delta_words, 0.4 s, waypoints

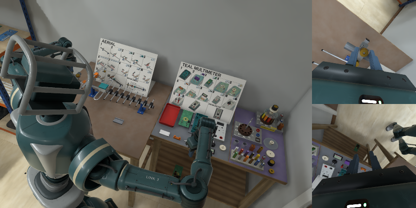R 280 874 561, 0 100 0, -91 0 -41, 32. L -454 924 1144, 0 100 0, -2 0 100, 32. Base. Camera 1056, 8 71 70, 99 -11 0

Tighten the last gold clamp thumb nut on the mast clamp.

R right 0 L right 1 ccw 15 close 16 B500500500
